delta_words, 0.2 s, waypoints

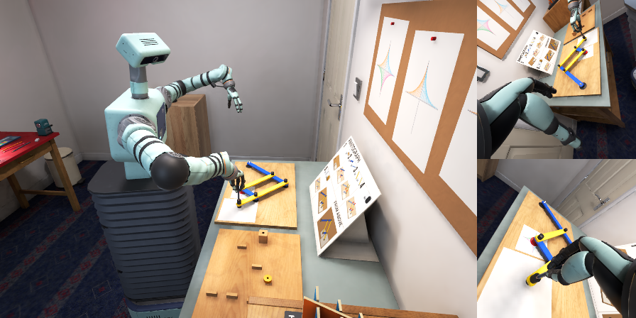R -33 623 927, 3 100 5, 58 -5 81, 0, tips 12 33 104, 18 42 104, 4 46 105. L -46 461 1475, 0 100 0, -57 0 82, 81, tips 13 10 103, 18 -89 104, 3 -90 105. Base. Camera 734, -2 46 89, 100 5 0

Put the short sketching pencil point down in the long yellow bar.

R down 5 open 1t498505498i500498499m500495498 L right 0 B500500500
